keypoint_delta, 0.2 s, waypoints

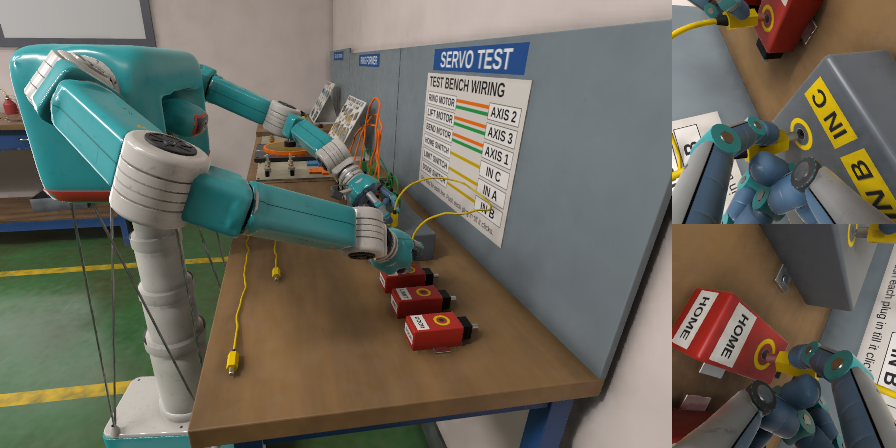R 140 366 680, 47 57 67, 82 -56 -10, 0, tips 0 26 79, 14 0 125, 0 16 125, 16 0 92. L 122 341 826, 60 58 -55, -79 56 -27, 0, tips 0 -26 78, 14 0 123, 0 -17 123, 14 0 92. Base. Camera 1256, 0 39 92, 100 0 0

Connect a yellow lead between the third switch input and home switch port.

R498503499502495505502494504t500498507i488500494m500486493r505500490 L499503500502497500502497500t500503506i488500494m500512494r503500491 B500500500
